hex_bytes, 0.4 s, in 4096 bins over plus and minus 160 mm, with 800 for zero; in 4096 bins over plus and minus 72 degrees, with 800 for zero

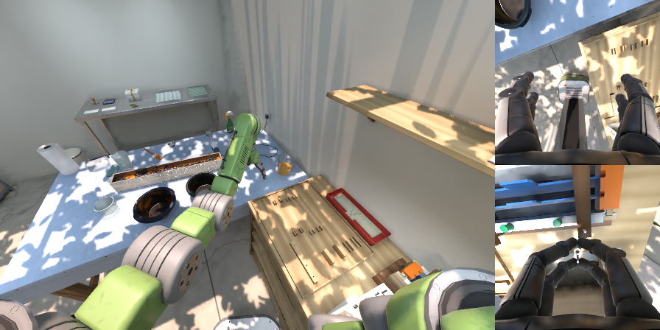R 635 669 -63, 0 100 1, 34 1 -94, 0, tips 19 -7 146, 18 7 146, -18 7 146, -18 -6 146. L 1 549 520, 0 100 0, 100 0 6, 126, tips 18 74 147, 18 -74 147, -18 -74 147, -18 74 147. Base. Camera 847, 0 68 73, 100 0 0

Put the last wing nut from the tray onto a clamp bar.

7D887A82F8047F77E7FFF80080080080D8007FF80D81081480D7F67FF7FB7FF7FE800800800000800800800800800800800800800800800800800800800
